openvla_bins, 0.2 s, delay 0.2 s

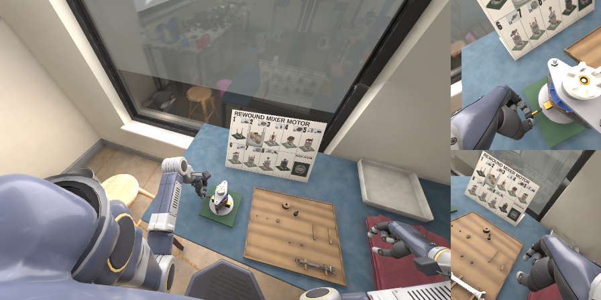R 442 272 504, -17 60 78, 17 -76 62, 13, tips 15 27 125, 15 67 126, 7 44 74, -10 40 66, -21 39 60. L -100 196 760, 10 90 43, -33 43 -84, 3, tips 15 -34 124, 16 -58 125, 7 -45 63, -10 -43 56, -22 -42 51. Base. Camera 764, 0 -63 -77

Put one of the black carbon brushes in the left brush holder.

128 128 128 128 128 128 35 128 128 128 128 128 128 128 128 128 128 128 128 128 128 128 129 128 128 126 127 127 0 128 128 128 128 128 128 128 128 128 128 128 128 128 128 128 128 128 128
